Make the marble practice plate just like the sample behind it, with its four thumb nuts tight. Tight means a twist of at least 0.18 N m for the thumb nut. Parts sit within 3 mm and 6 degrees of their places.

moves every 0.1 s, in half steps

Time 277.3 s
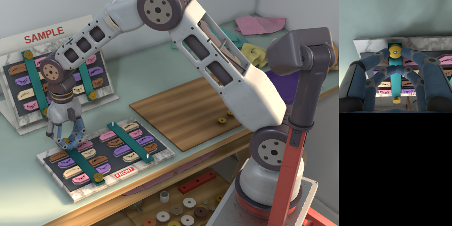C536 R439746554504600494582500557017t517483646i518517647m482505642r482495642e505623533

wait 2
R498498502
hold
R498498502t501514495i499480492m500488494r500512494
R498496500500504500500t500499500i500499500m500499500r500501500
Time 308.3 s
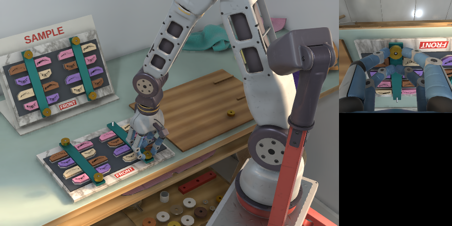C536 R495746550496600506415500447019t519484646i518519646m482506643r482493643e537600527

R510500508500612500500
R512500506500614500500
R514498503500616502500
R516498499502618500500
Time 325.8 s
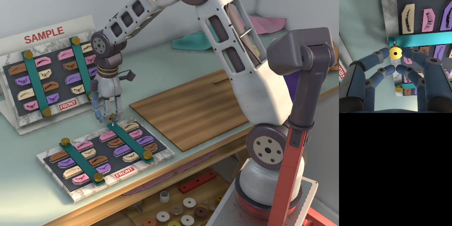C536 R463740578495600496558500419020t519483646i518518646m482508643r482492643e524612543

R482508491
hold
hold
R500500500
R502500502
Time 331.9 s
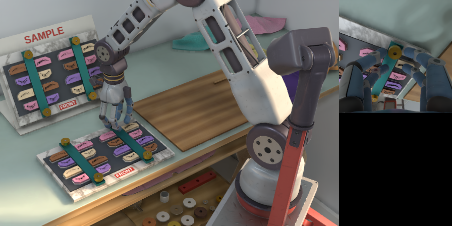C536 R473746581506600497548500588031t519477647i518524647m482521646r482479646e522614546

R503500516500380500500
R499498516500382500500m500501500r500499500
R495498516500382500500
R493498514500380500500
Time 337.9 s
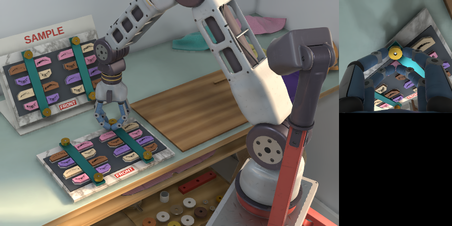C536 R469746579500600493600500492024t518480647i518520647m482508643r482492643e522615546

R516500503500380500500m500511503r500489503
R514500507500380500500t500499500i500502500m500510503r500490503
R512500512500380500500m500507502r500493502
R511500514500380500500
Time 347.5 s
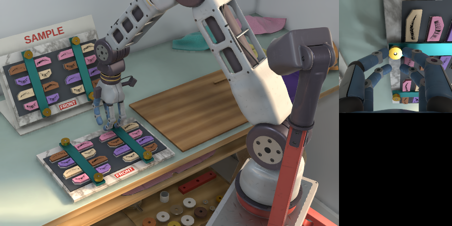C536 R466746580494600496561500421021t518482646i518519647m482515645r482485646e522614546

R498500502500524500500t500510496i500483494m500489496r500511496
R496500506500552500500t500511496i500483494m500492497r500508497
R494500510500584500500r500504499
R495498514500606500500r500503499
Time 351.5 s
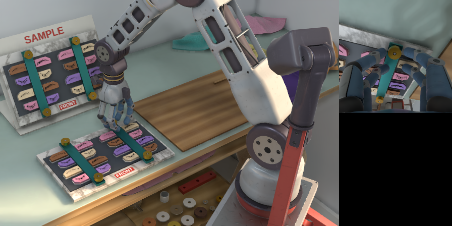C536 R473746581506600497549500587031t519476647i518523647m482521646r482479646e522615546

R507500516500380500500
R501498516500380500500m500501500r500499500
R497500518500380500500
R491500516500380500500
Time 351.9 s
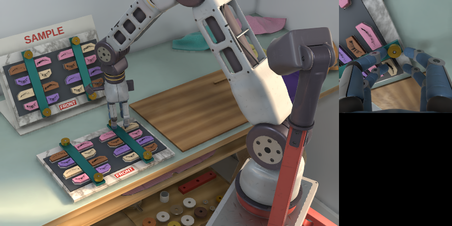C536 R474746584506600502467500595030t518477647i518523647m482522647r482477647e522614546

R489500514500382500500
R486500511500382500500
R486500507500380500500
R484500503500380500500
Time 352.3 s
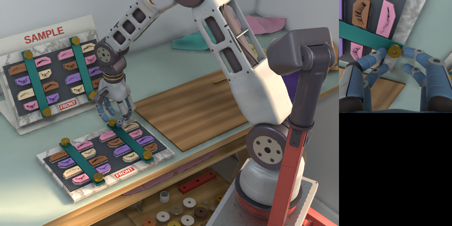C536 R471746587503600506408500540030t518477647i518523647m482523647r482477646e522615546

R484500501500380500500
R484502499500380500500
R484502495500380500500
R486500493500382500500
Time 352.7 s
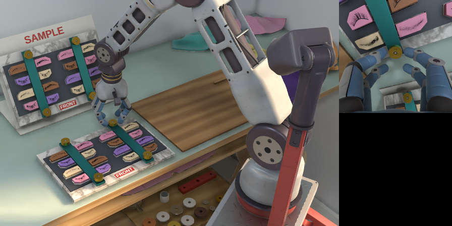C536 R468746587497600506409500458030t518477647i518523647m482523647r482477646e522615546

R488500488500382500500
R489500486500380502500
R491500484500380502500
R495500484500380500500
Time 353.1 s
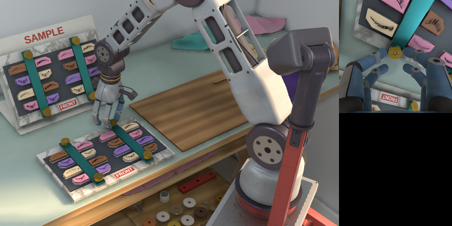C536 R465746584493600502469500405030t518477647i518523647m482523647r482477646e522614546

R499500484500380500500
R501498484500384500500t500502500i500498500m500498500r500501500
R504498488500400500500t500505500i500495500m500495500r500505500
R504500490500424500500t500505500i500495500
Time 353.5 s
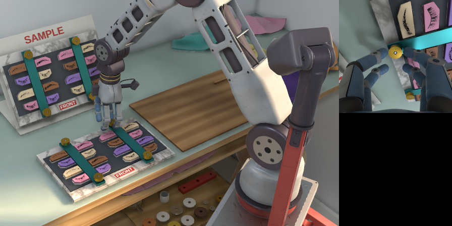C536 R465746581494600497545500411026t518479647i518522647m482521647r482479646e522614546

R504500496500456500500t500505500i500495500m500495500r500505500
R502500498t500501500i500498500m500499500r500501500
Rt500505498i500492497m500494498r500506498
Rt500509497i500486495m500489496r500511496
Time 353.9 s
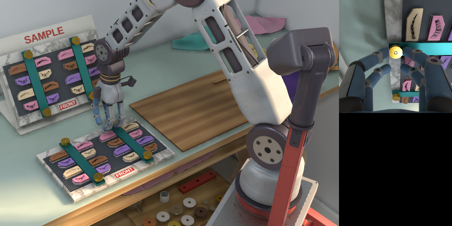C536 R466746580494600496562500421023t519481647i518520647m482516646r482483646e522615546

Rt500511496i500484494m500487495r500513495
R500500502500514500500r500508496
R498500504500536500500t500512496i500483494m500494498r500506498
R498502508500564500500r500504499
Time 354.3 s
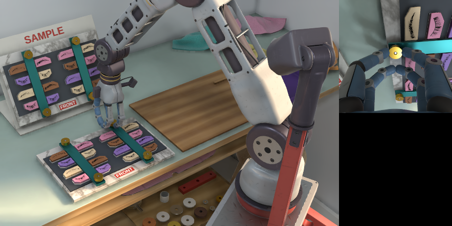C536 R465746580494600496553500415020t518483647i518519647m482506642r482493642e522615546

R496502512500590500500t500510496i500486495m500498500r500502500
R499500514500606500500i500486495
R501500514500612500500t500511496i500484495m500497499r500503499
R505500514500614500500i500484494m500496498r500504498
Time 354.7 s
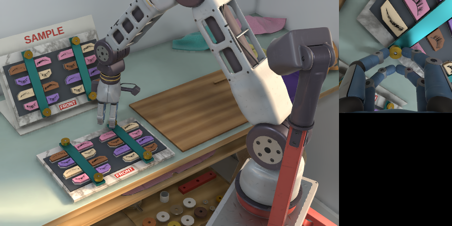C536 R465746583493600501487500401020t518483647i518519647m482506643r482493643e522614546

R507500516500614500500t500512496
R509498514500614500500
R511500514500614500500
R512500510500614500500
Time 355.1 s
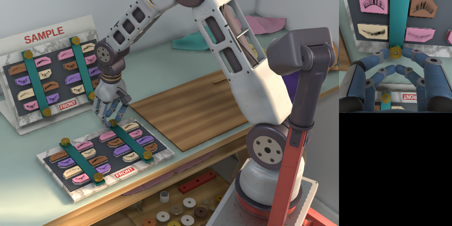C536 R467746586496600506421500439020t518483647i518519647m482506643r482493643e522614546

R512502508500614500500
R514500503500614500500
R514500499500614500500
R514498497500602500500
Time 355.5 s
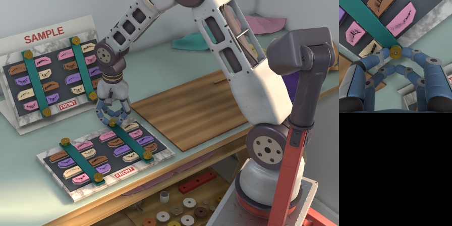C536 R470746587501600507401500514019t518483647i518518646m482506643r482493643e522615546

R512500498500584500500
R508500498500556500500
R504500500500528500500
hold
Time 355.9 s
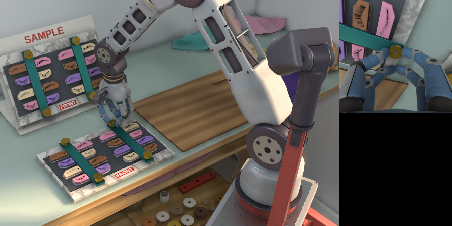C536 R472746586504600506416500554019t518483647i518518646m482506643r482493643e522615546

hold
R502500498500522500500t501514494i499481493m500493497r500507497
R504500496500544500500t501522489i499470485m500483490r500518490
R506500494500558500500t500526486i499464481m500477486r500523486
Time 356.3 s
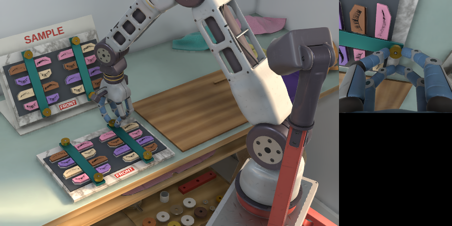C536 R472746586505600505424500566019t519483647i518518646m482505643r482494642e522615546

R506498494500560500500t500527486i499463480m500476485r500524485
R504498492500560500500i499463480r500523486
R504498492500558500500i499463480
R504498492500558500500i499463480
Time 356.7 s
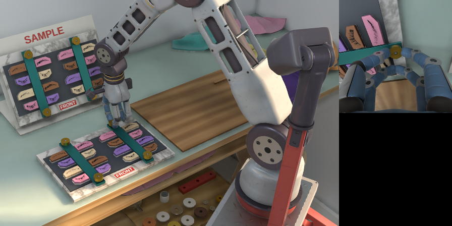C536 R473746584507600503457500590018t518484646i518518646m482505642r482495642e522615546

R504500492500560500500
R502500492500560500500
R502500494500558500500
R500498492500558500500
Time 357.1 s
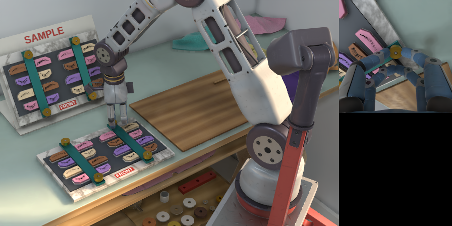C536 R474747583507600500492500600018t518484646i518518646m482505642r482495642e522615546

R500498492500560500500
R498500492500560500500
R498500492500560500500
R496498492500560500500
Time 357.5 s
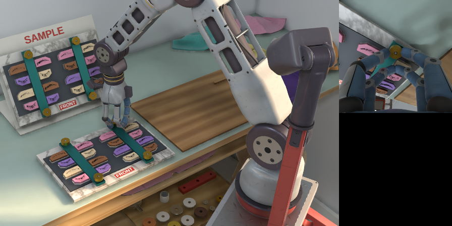C536 R473747581507600497538500593017t518484646i518517646m482505642r482495642e522615546

R498498492500560500500
R496498494500558500500
R496498494500556500500
R496498496500544500500i499464480
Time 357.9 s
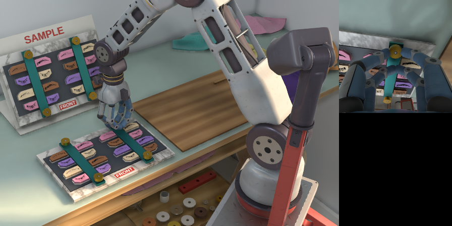C536 R472746579505600494571500571017t517484646i518517646m482505642r482495642e522615546

R498498496502532502500i499464480
R502500502500488500500i498463480
R502500502i498464480
Ri498464480
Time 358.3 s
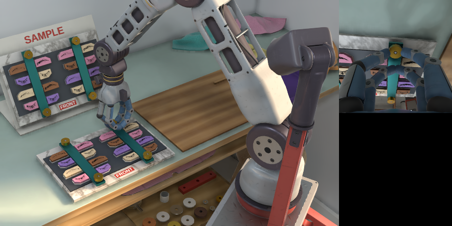C536 R472747579505600494572500570017t517484646i518517646m482505642r482495642e522615546

Ri498464480
Ri498463480
R498500500500512500500i498463480
R494500500500536500500i498463480
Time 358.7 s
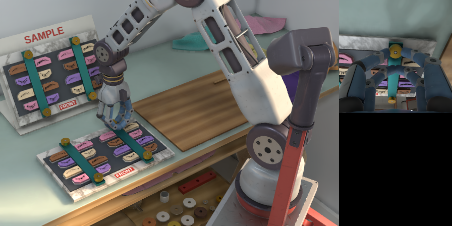C536 R472747579505600494575500566017t517484646i518517646m482505642r482495642e522615546

R492500500502546502500i498464480
R494500500502532502500i498464480
Rt502527486i498463480
Ri497463480
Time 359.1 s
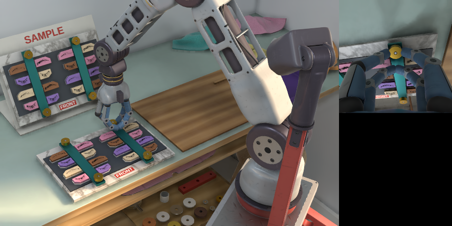C536 R471747579504600494586500551018t517484646i518518646m482505642r482495642e522615546

Ri497463480
Rt502522489i498470485m500481489r500519489
R500498502t501509497i499488496m500492497r500508497
R500496500t500499500i500500501m500500501r500500501
R500492500i500501500m500501500r500499500
R500488500t500500499
R500482500t500500499i500500499m500500499r500500499
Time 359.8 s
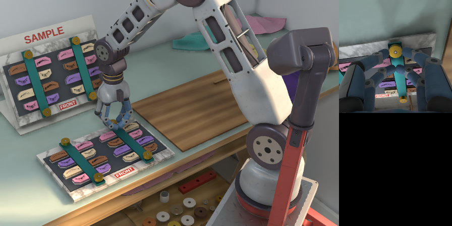C536 R471745579503600494586500551022t516482647i518520647m482507643r482493643e523614545

R500478500t500498499i500502499m500502499r500498499
R500482498t501494500i500506500m500510501r500490501
Rt501494501i500506500m500514503r500486503
Rm500513503r500487503
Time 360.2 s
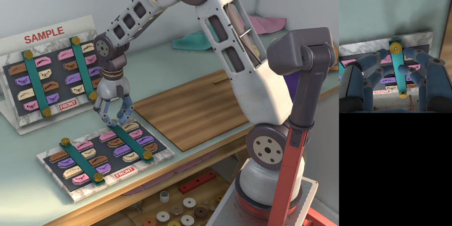C536 R471742579503600494586500551031t517477646i518524646m482515644r482485644e524612544

Rt501498500i500501500m500509502r500491502
Rt501499500m500505501r500495501
R500492502t501497500i500502500m500505501r500495501
R502476504t500494500i500506500m500507501r500493501
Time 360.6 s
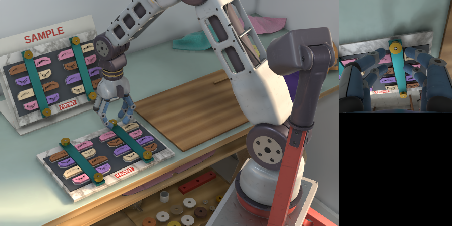C536 R471742579503600494586500551035t518475646i518525646m482524646r482476646e524612544

R506452508502498500500t500492500i500508500m500509500r500491500
R511430514502498502500m500507500
R517406517504500502500r500496500
R525386519504500502500
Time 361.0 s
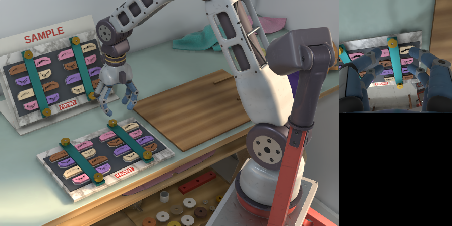C536 R473728581502600496586500551050t518467646i518533646m482532646r482467646e532607540

R539386529504500502500
R558412552504500502500
R569448565504500502500
R566478561
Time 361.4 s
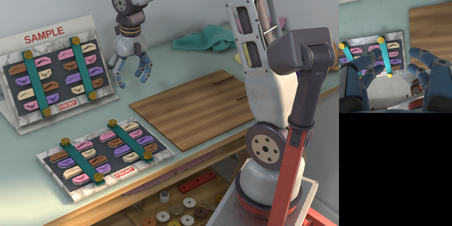C536 R484710590500600499586500551050t518467646i518533646m482533646r482467646e545600536

R550494544
R525502523
hold
hold
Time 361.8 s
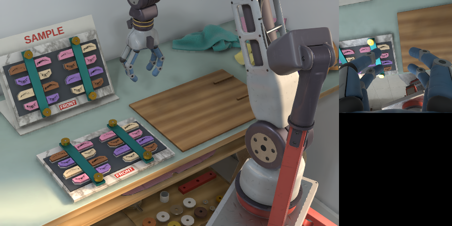C536 R490709596500600499586500551050t518467646i518533646m482533646r482467646e547599538

hold
hold
hold
hold
